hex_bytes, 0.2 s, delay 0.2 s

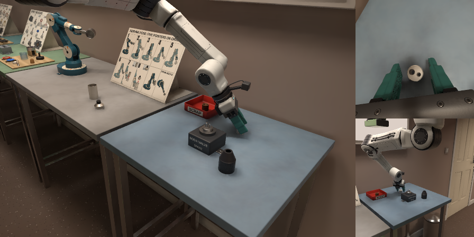R 235 454 837, 57 81 -11, -19 0 -98, 50. Base. Camera 484, 0 46 89, 100 -1 0

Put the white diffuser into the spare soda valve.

800800800800800800782800800800
